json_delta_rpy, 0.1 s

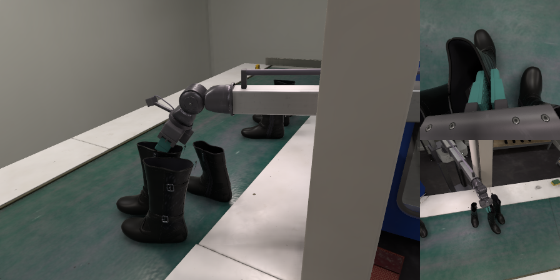R 1002 -88 212, 57 -9 -81, -13 -99 2, 8. Base. Camera 749 682 596, 14 -90 -42, -99 -12 -6

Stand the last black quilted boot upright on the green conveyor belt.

{"arm": {"position": {"x": 1.0, "y": 0.1, "z": -1.4}, "grip": 0.00}}
